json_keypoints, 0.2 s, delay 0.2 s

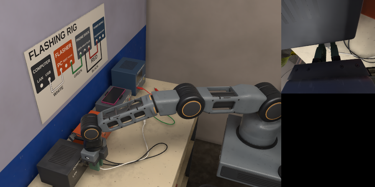R 611 329 53, -1 -1 -100, 0 -100 1, 16. Base. Camera 207 938 871, 29 -77 -57, -94 -35 0
{"arm": {"points": [611.6, 329.9, 173.5, 610.8, 346.8, 53.3, 610.9, 311.0, 53.6]}, "base": [0.0, 0.0, 0.000]}

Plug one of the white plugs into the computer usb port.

{"arm": {"points": [621.0, 330.5, 173.3, 620.6, 343.0, 53.1, 620.7, 314.1, 53.6]}}
